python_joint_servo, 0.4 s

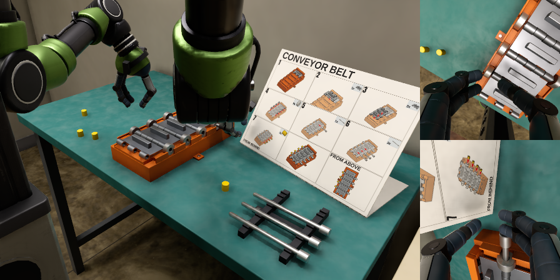R joints -45 17 60 -67 -44 -98, 569 110 916, 41 0 -91, -91 0 -41, 24, tips 0 -21 145, 12 20 147, -12 20 146. L joints 28 -15 119 35 -97 91, 373 322 996, 6 14 -99, 44 -89 -10, 21, tips 0 20 145, 12 -19 146, -12 -19 146. Torso joints 812. Base. Camera -155 -415 1379, 65 57 -50, 66 -75 0
right.servo_j([-0.786, 0.291, 1.050, -1.161, -0.772, -1.704])
right.gripper.move(0.024)
right.move_thumb(0.000, -0.021, 0.145)
right.move_index(0.012, 0.020, 0.147)
right.move_middle(-0.012, 0.020, 0.146)
left.servo_j([0.489, -0.268, 2.068, 0.605, -1.686, 1.594])
left.gripper.move(0.021)
left.move_thumb(0.000, 0.020, 0.145)
left.move_index(0.012, -0.019, 0.146)
left.move_middle(-0.012, -0.019, 0.146)
torso.move(0.812)
base.move(0.000, 0.000, 0.000)

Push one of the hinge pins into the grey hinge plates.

right.servo_j([-0.800, 0.310, 1.023, -1.170, -0.782, -1.687])
right.move_thumb(0.000, -0.022, 0.145)
left.move_thumb(0.000, 0.019, 0.145)
left.move_index(0.012, -0.018, 0.146)
left.move_middle(-0.012, -0.018, 0.146)
